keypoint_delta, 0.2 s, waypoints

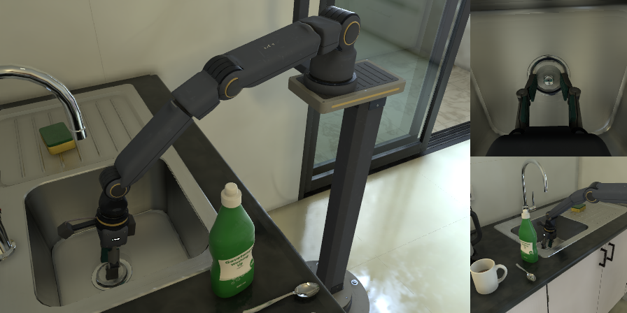R -287 760 623, -20 97 -10, -44 0 90, 42. Camera 1473, 0 59 80, 100 1 0

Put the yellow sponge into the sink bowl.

R501476506496500501500500503
